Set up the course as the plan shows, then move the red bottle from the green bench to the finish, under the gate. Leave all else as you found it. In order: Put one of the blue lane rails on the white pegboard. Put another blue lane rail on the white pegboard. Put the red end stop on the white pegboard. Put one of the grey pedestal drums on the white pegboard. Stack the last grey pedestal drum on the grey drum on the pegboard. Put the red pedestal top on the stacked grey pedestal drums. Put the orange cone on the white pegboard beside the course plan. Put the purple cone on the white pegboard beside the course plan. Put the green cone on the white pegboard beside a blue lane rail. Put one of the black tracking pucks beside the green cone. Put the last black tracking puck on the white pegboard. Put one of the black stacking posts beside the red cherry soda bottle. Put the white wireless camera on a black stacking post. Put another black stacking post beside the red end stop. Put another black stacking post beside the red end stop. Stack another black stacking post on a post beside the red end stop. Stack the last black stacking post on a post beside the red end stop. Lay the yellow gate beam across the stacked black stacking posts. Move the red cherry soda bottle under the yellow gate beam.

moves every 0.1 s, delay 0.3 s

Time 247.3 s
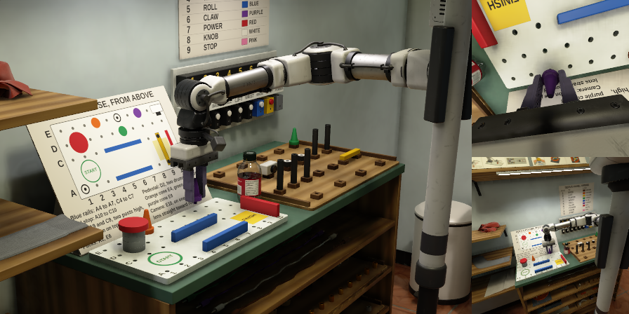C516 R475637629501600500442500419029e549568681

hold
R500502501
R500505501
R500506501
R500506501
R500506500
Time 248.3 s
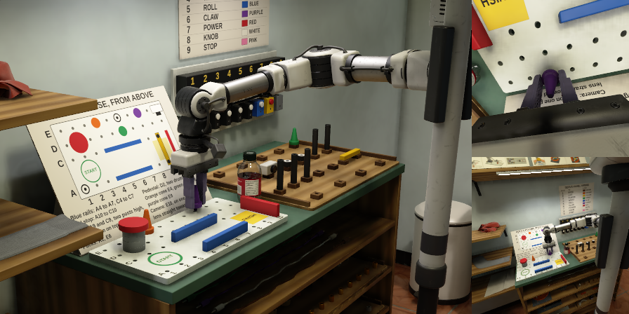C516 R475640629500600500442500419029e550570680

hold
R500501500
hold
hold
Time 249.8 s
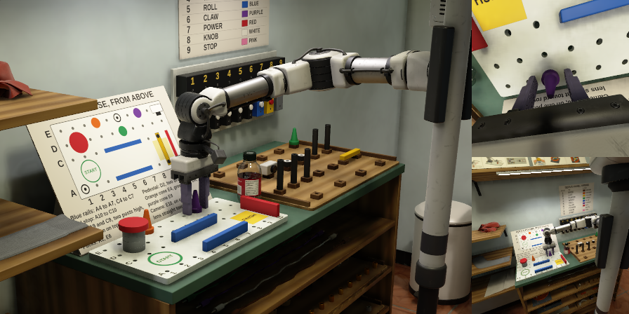C516 R475642629500600500442500419048e549571680

R513449521501503501500
R520459531501504501500
R525471541501505502500
R529484546502505502500
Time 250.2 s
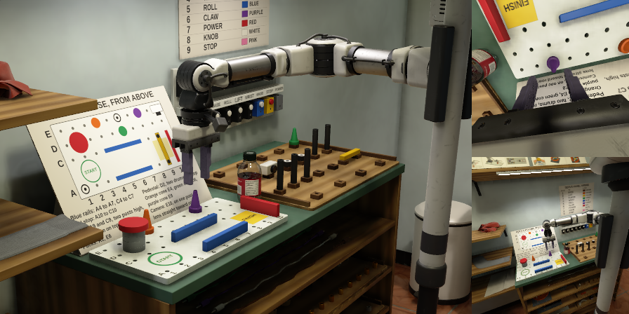C516 R476623632500600500441500419048e552562683

R531494548502506502500
R532500548502506501500
R531502549502506501500
R531502550502505501500e546505518
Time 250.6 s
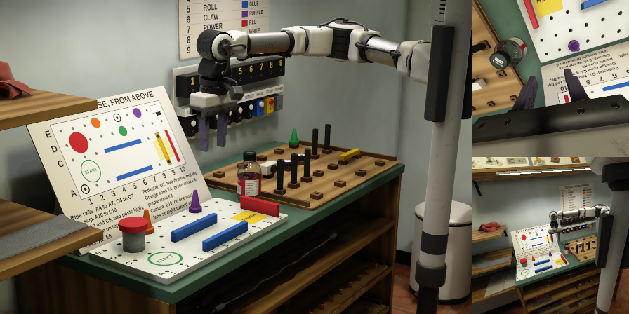C516 R486610647497600502436500423048e565555693

R531502550502505502500e546505515
R530502550502506502500
R528502551502506501500
R527503552502506501500
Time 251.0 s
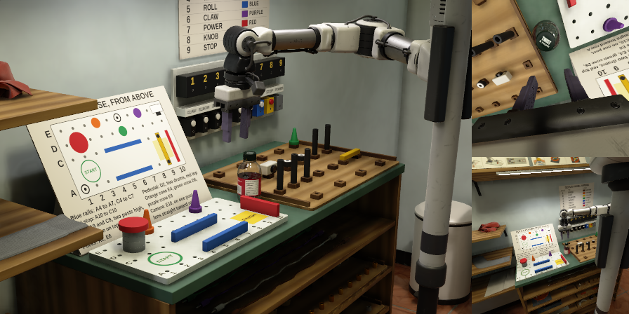C516 R499610667495600505430500429048e584555702

R526503553502506502500
R525503553502506502500
R524502553502505501500
R523502554502505501500
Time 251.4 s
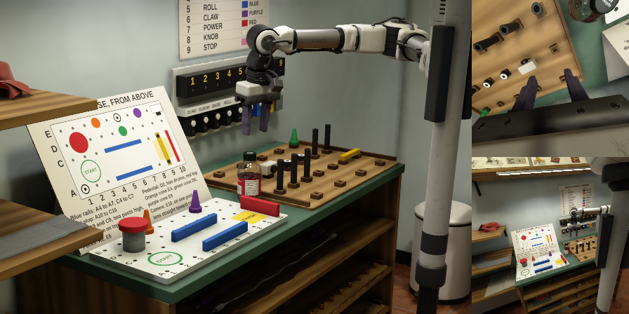C516 R510611688493599509424500435048e602556706

R522502555503506502500
R521503556503506502500
R519503556503506501500
R518502556503506501500e511505499
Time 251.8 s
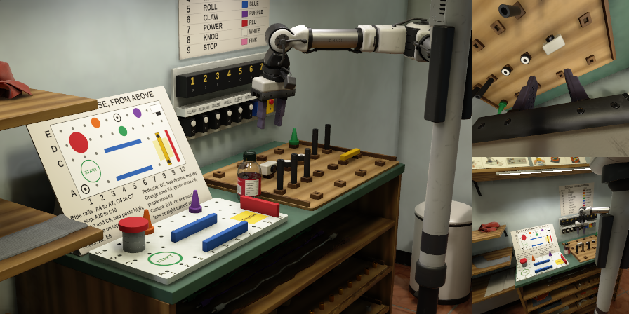C516 R520612710491599511420500441048e616556707

R517502556503506501500
R516502557503506501500
R516502557503505501500
R516503557503505501500
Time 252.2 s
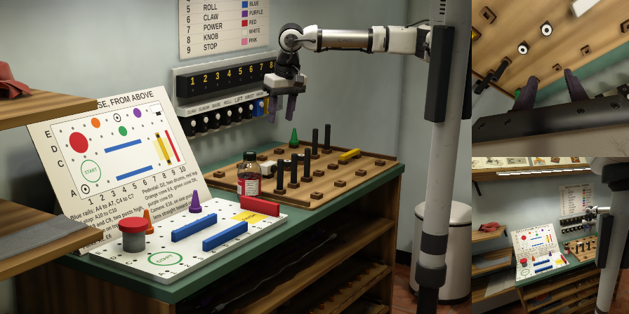C516 R528613733490598516415500448048e623558707

R516503557502505501500
R515507555502504501500
R514514551
R511522539
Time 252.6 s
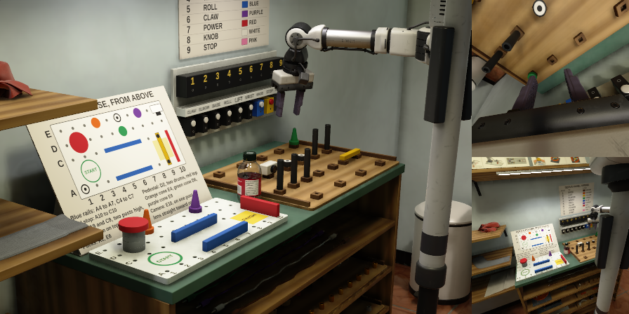C516 R534614757490598520411500454048e623559707

R505526522501501500500
R501522508
R499512501
hold
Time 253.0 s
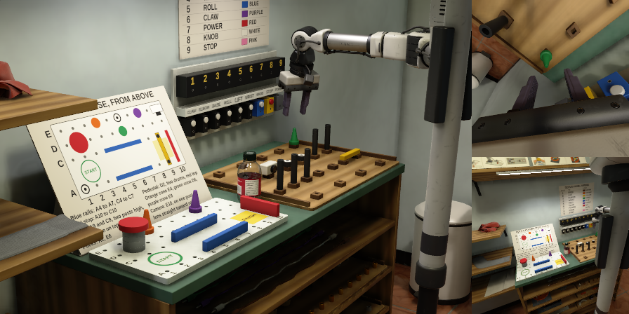C516 R540619777490597521409500457048e616562707

hold
hold
R500510500
R500520500
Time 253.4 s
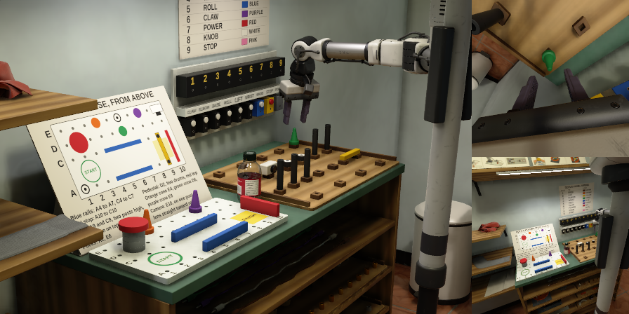C516 R540625779490597522409500458048e615565707

R500529499
R499530500
R499527499
R500520500
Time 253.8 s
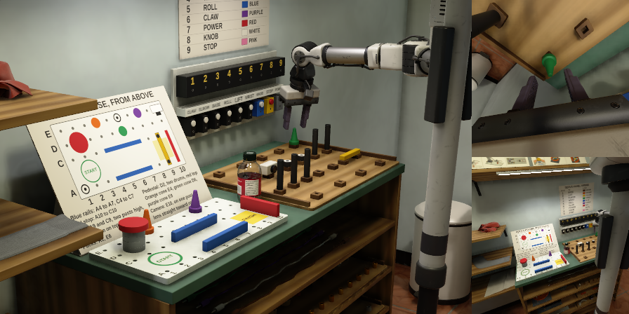C516 R540630779490597522409500458048e615567707

R500512500
R500504500
hold
hold
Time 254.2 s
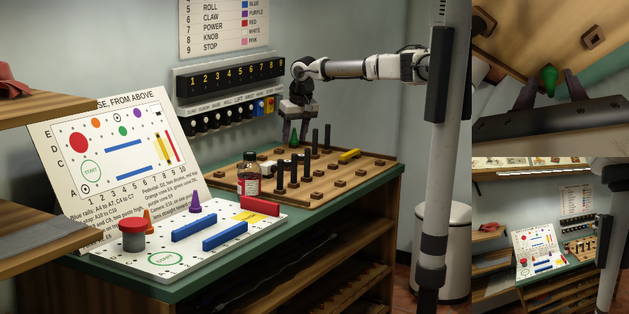C516 R540640779490597522409500458048e614572707

R500500500500499500460
R500500500500499500460
R500500500500500500460
R500500500500501500460
hold
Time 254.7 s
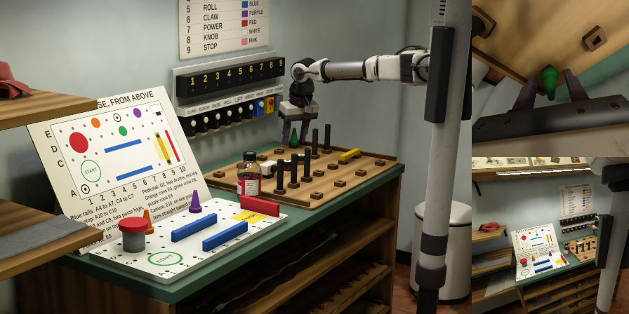C516 R540641779490597522409500458047e614573707

hold
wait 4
R500487500
R499474499
R497459494500499501500
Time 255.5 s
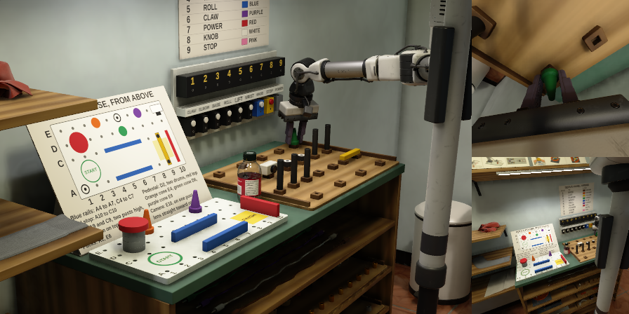C516 R540640779490597522409500458029e614573707

R495454486e509480502
R490455474500498500500e513480500
R484463463500497499500
R481474455500496500500
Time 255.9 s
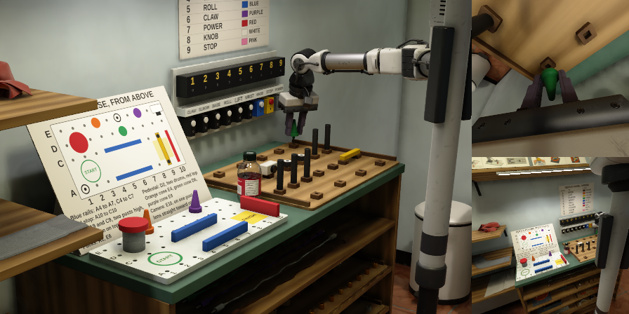C516 R540631778490597522409500458029e615568707

R479483450499496500500
R478491447499495500500
R477494446499495500500
R477495446499495500500
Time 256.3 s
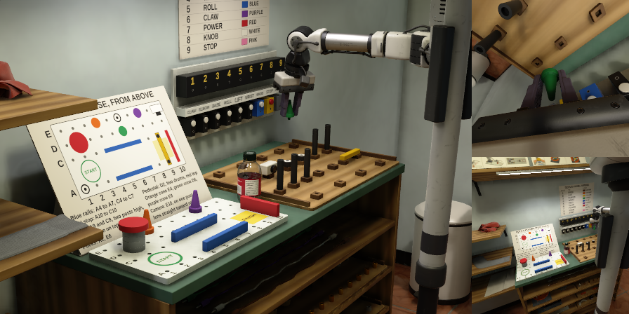C516 R534616764489597523411500454029e620561707

R477495446499495500500
R477496446499495500500
R477496447500495500500e486500501
R477496447500495500500e483501501
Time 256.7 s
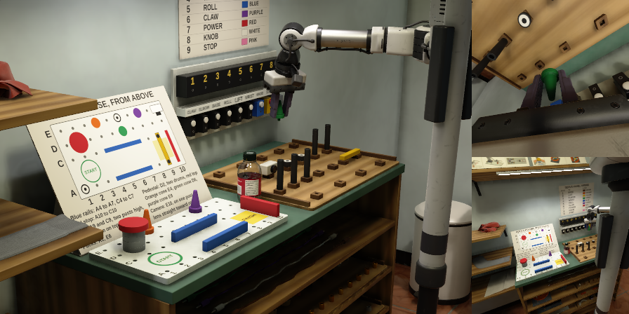C516 R526613743488597521414500449029e621558707

R478498446499495500500e481497500
R478499446499495500500e479498500
R478499446500495500500e474498499
R477499447500494500500
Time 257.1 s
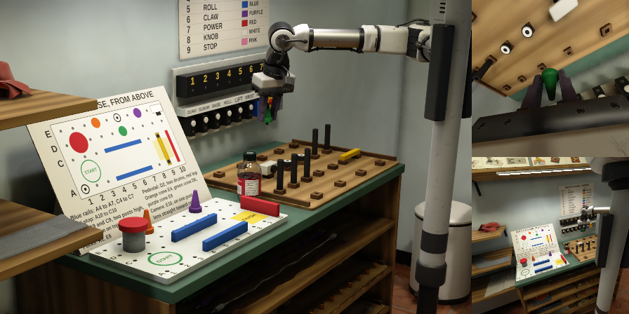C516 R516611721486597520418500443029e616557707

R478502446500494500500
R478501447499495500500
R478502447499495500500
R478503447500495500500
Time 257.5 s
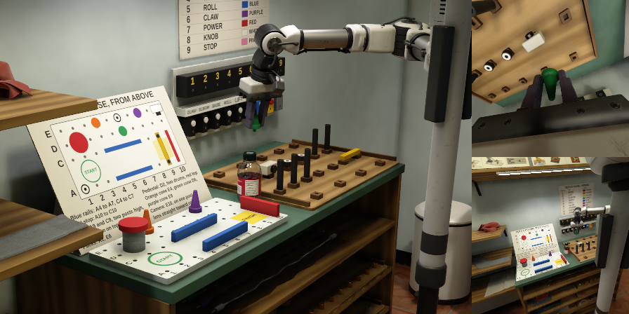C516 R508611699485597519422501437029e605556707

R478504446500495500500
R478505446500495500500
R478506447499495500500e460505486
R478506447500495500500e460506484
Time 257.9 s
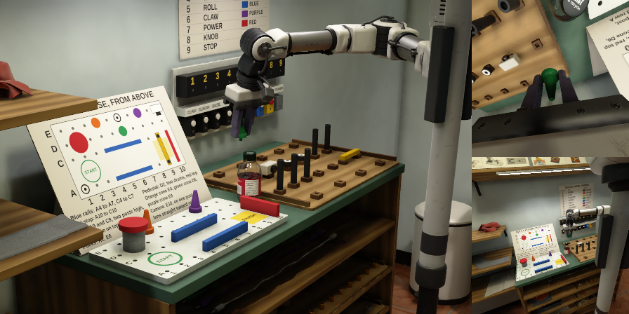C516 R499611677483597518427500431029e591555704

R478507447500495500500
R477508447500495500500
R478508447500495500500
R478508447500494501500
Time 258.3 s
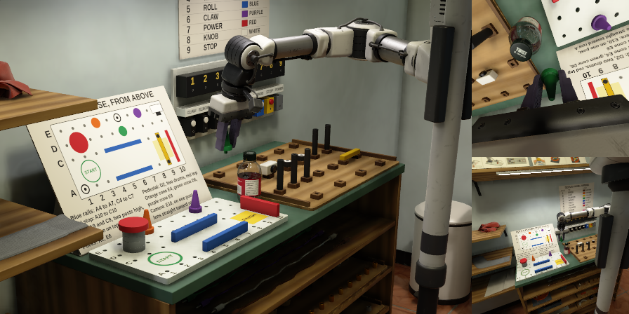C516 R490614655483597516432500426029e574556698

R478509447499495501500
R479514449499496500500
R480519451500497500500
R483529458500497501500
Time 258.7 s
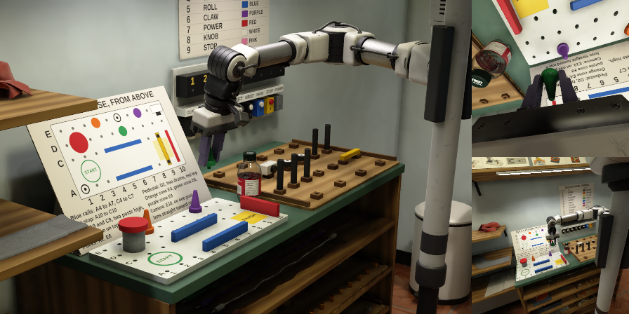C516 R481617633481597516438501422029e557557687

R487536467e478523473
R492537482
R497530492
R500517499500500500500
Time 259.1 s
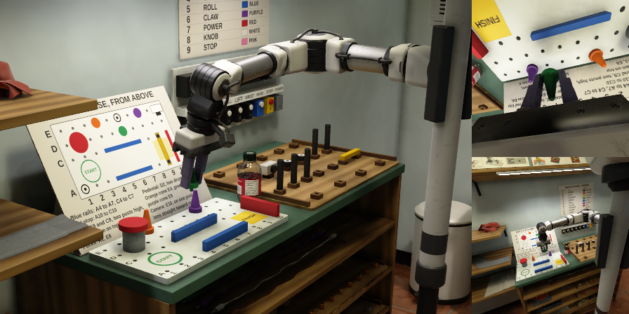C516 R473625613481597514442500419029e543561674

hold
hold
hold
hold
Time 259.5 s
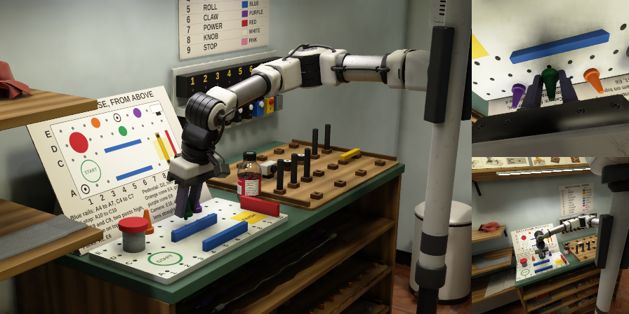C516 R471637608480597514442500418029e540568669

R500500500
R500502500
R500505499
R500506499
R500506500
R500506500
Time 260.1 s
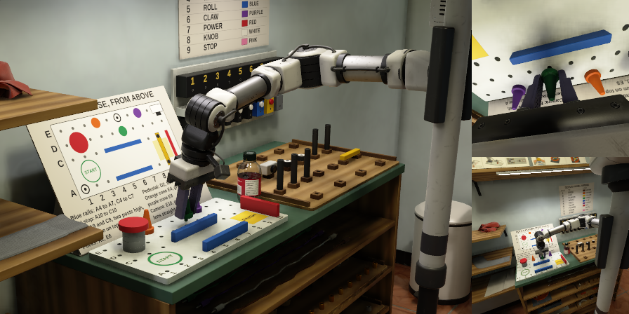C516 R471638608480597514442500418029e540568669

R500506500
R500506500
R500507500
R500505500
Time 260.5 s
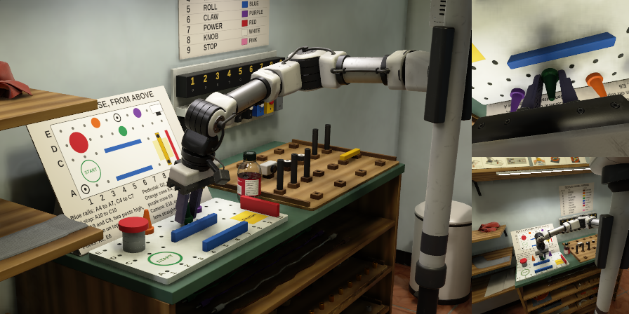C516 R471640608480597514442500419029e540569669

hold
R500501500
hold
hold
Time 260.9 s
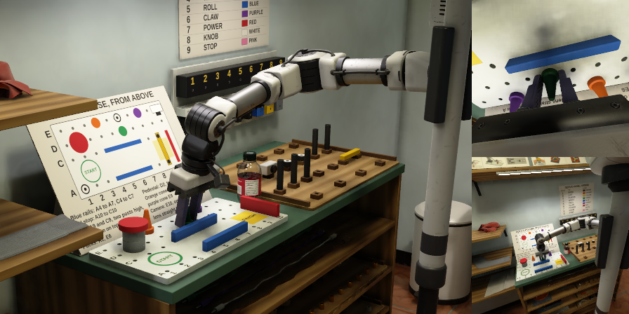C516 R471642608480597514442500419029e540571669

R500501500500500500515
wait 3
R500500500
hold
R500492500
R500477500
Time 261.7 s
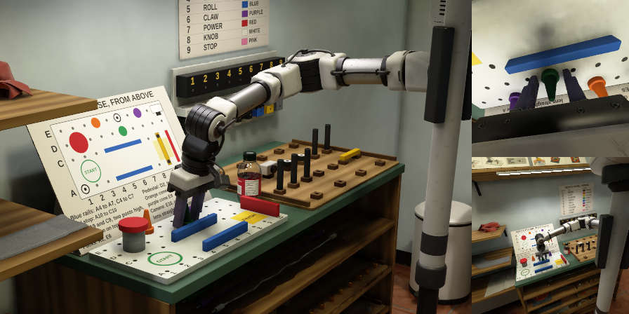C516 R471642608480597514442500419044e540571669

R501461504
R503452510
R507453521499500499500
R512462533499500498500e521484525
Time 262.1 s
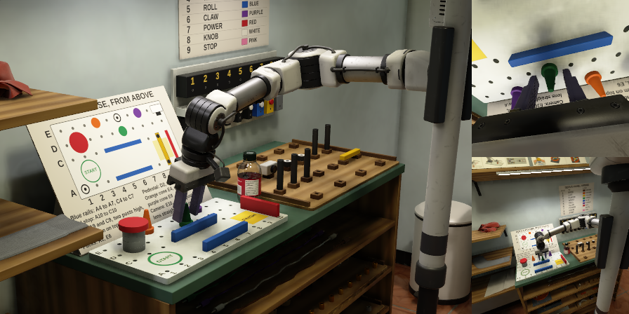C516 R471636608480597514442500418044e540568669

R516474544499500497500e529492532
R518486549498500497500
R519494551498500497500
R520500552498500497500
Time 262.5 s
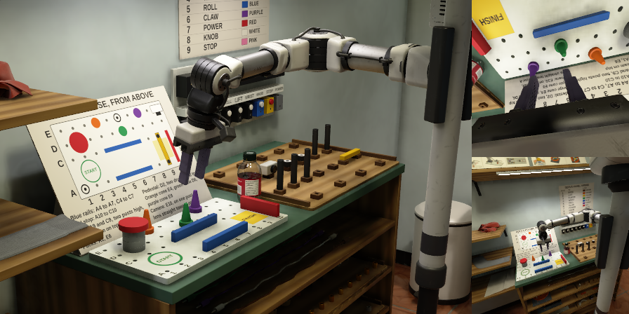C516 R475619618482597513442500418044e545559676

R520501553498500497500
R521502552498500497500
R522502551498500497500
R524502551498500497500
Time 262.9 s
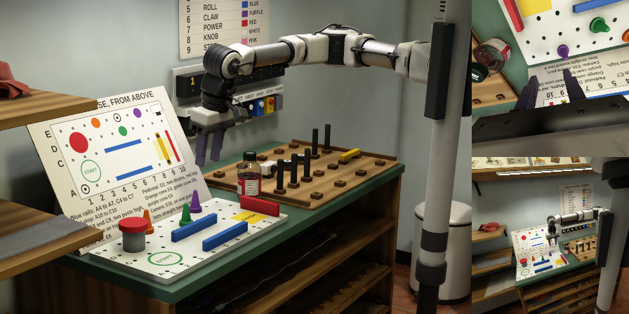C516 R482617639485598510442500418044e559558689

R526502550498500497500e541504518
R527502549499500497500e539506515
R528502548498500497500e540503513
R529501548498500497500e539502511
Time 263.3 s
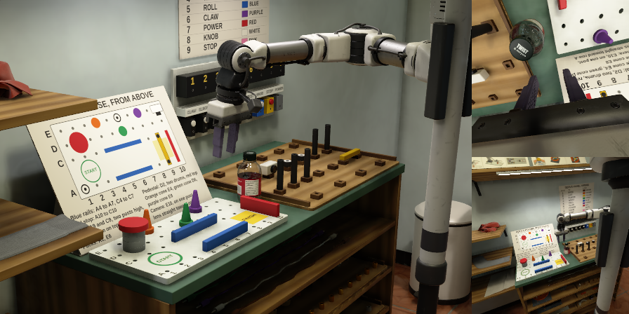C516 R492617660489599507443500418044e576559699

R531502547498500497500
R532502546499500497500
R534503545498500497500
R534502545498500497500
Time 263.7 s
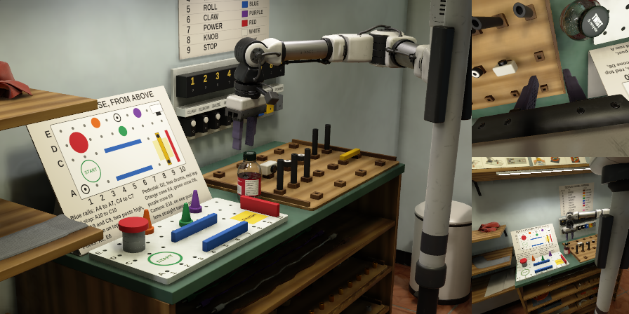C516 R503618680493600504443500418044e592561705

R535502545498501497500
R535502544499500497500
R534507543499500498500
R531515539
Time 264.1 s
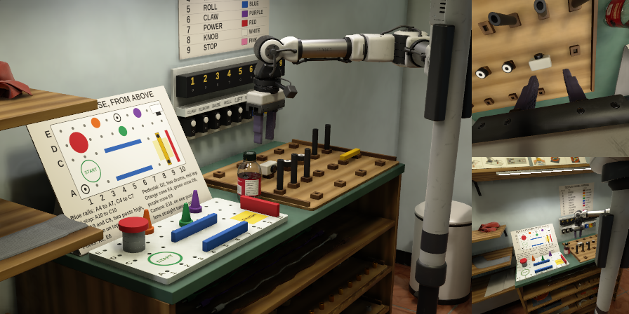C516 R517619699497600501443499418044e607561707

R523522530
R513525516500500499500
R504520506e503514499
R500511501e499508500
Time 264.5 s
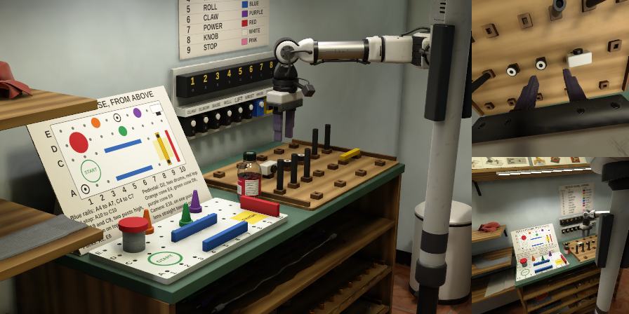C516 R530623716499600500443499418044e620562707

R500503500e500503500
hold
hold
R500513500
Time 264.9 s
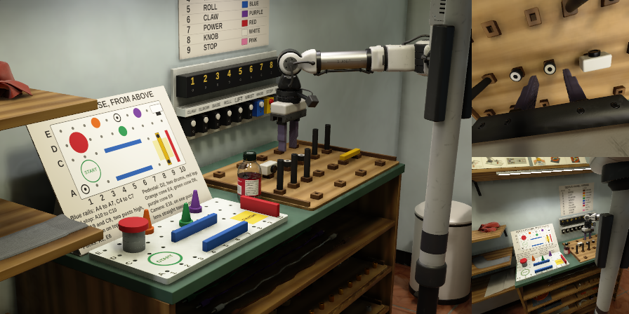C516 R532630719500600500443500418044e622567707

R500525501
R500530500
R500524500
R500514499
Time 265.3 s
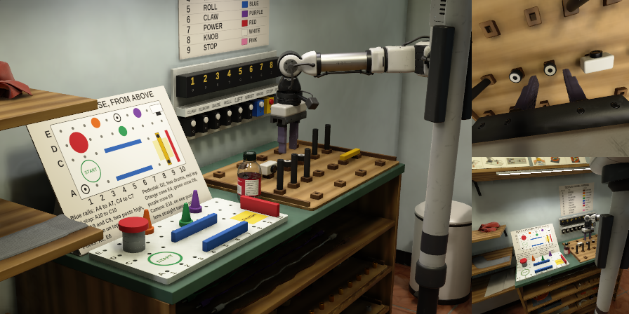C516 R532633719500600500442500418044e622567707

R500505500
hold
hold
R500500500500500500460
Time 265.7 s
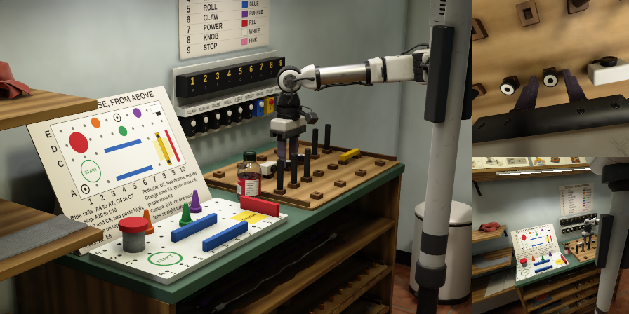C516 R532641719500600500442500418044e622572706

R500500500500500500460
R500500500500500500460
hold
R500500500500500500463
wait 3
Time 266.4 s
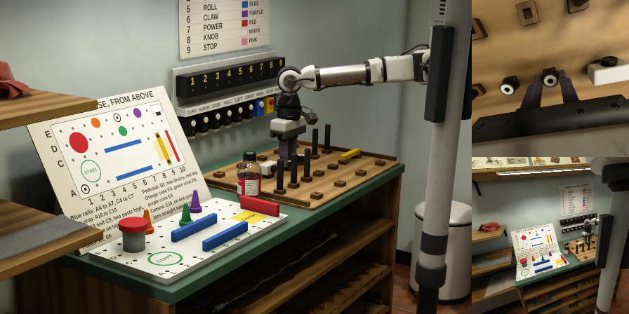C516 R532641719500600500442500418026e622572706

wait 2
R500488500
R498475499
R492462492
R484458483
R475463473
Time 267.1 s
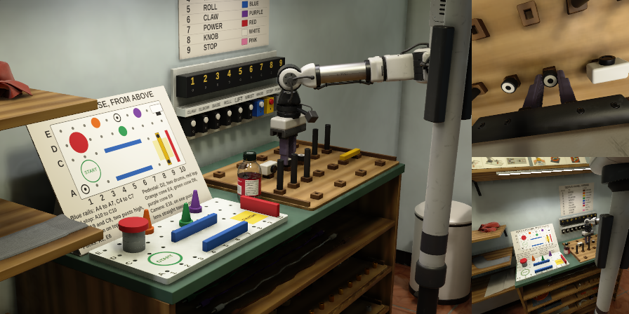C516 R532638719500600500442500418025e622571706

R469472466
R465480461
R463485459
R462489459e461499497
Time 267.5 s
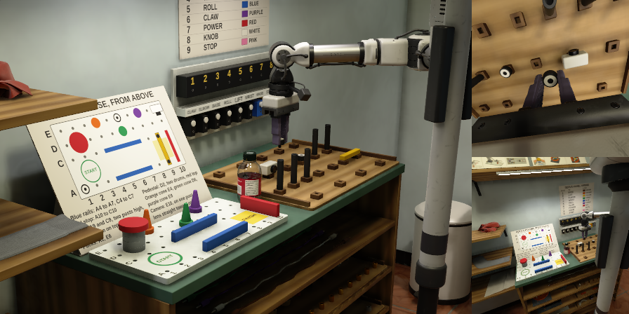C516 R525623710500600500442500418025e617563707

R462491459
R463493458
R464494456
R465495455
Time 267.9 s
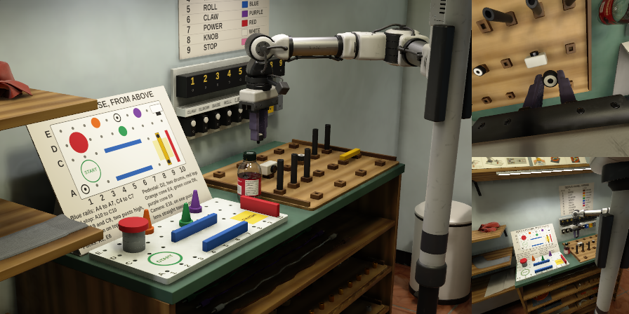C516 R510617694500600500443500418025e602560707

R467496454
R468498453
R469500452
R471502451
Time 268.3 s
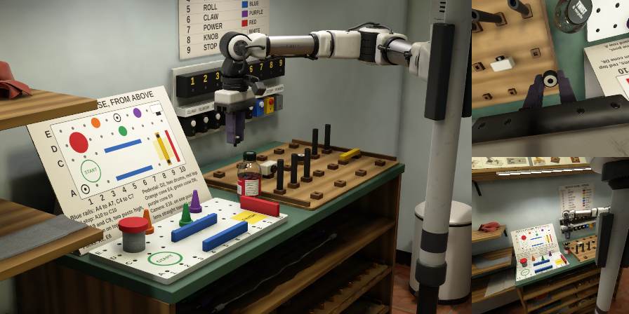C516 R495615675500600500442500418025e584559703

R472503451
R474505450
R475506449
R476508449
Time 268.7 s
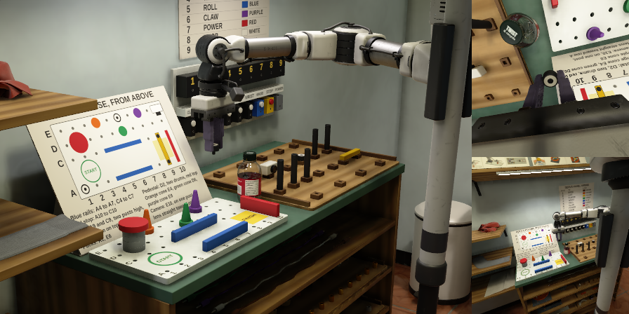C516 R483615655500600500442500418025e568558695

R476510449
R477514450
R478519453
R482529460
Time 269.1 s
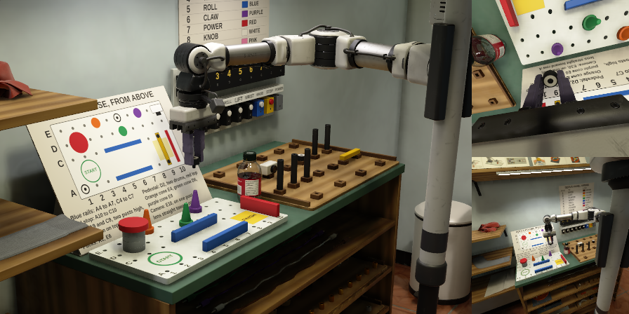C516 R473617634500600500442500418025e552559684

R486537469
R492537482
R497530493
R500517499
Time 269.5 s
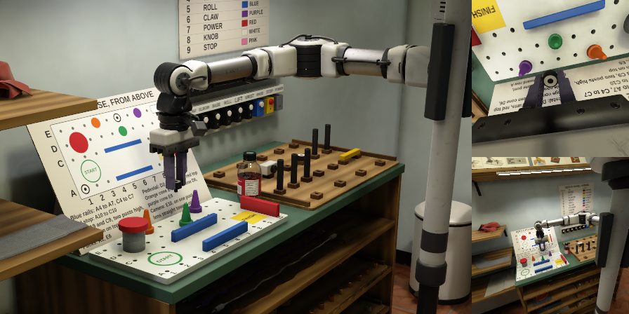C516 R465627616500600500442500418025e540563670

hold
R500500500
hold
R500500500
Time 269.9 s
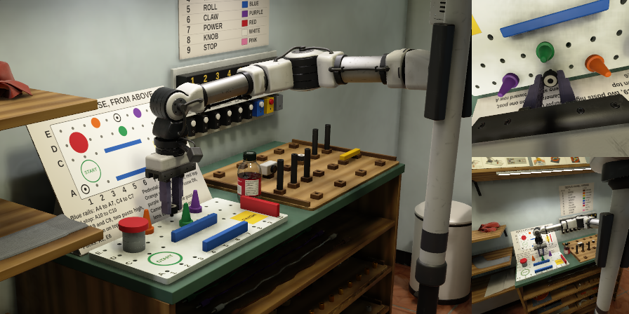C516 R463637613500600500442500418025e537569665

R500502500
R500505500
R500506499
R500506499
R500506500
R501506500
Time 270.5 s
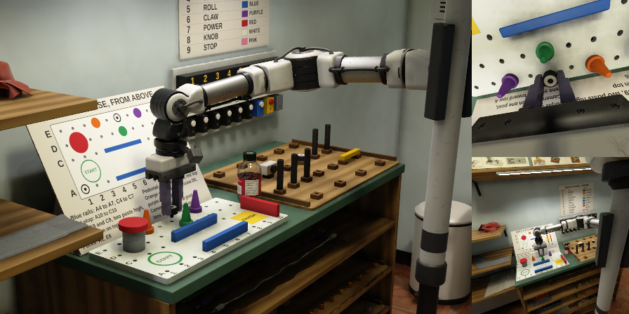C516 R463638613500600500442499418025e537569665

R501506500
R500507500
R500505500
hold
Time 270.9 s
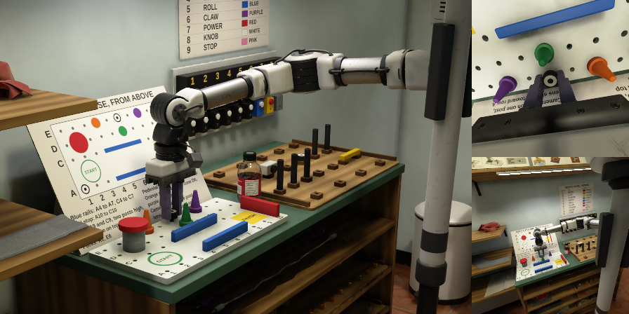C516 R463640613500600500442499418025e537570665

R500501500
hold
hold
R500501500500500500520
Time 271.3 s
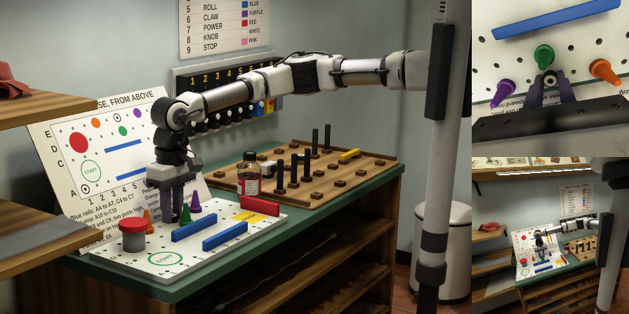C516 R464642613500600500442499418025e538572665

hold
hold
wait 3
R500492500
R500477501
